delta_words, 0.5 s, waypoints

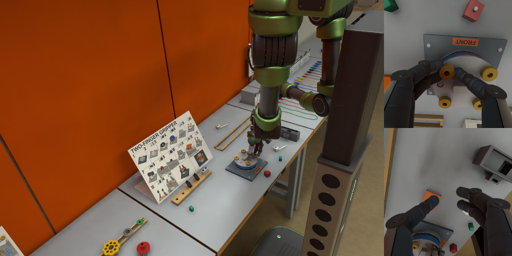R 332 962 1420, 0 100 0, 99 0 -16, 27, tips 0 -23 146, 12 21 146, -12 22 146. L 228 1009 1203, 2 100 0, -66 1 -75, 16, tips 0 17 145, 12 -16 146, -12 -16 146. Base. Camera 1883, -6 56 83, 99 10 0

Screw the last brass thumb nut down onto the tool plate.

R right 0 close 1t500501500i500500500m500500500 L left 2 away 2 tipaway 1 cw 75 tipleft 1 close 15t500492497i500505498m500505498 B500500500
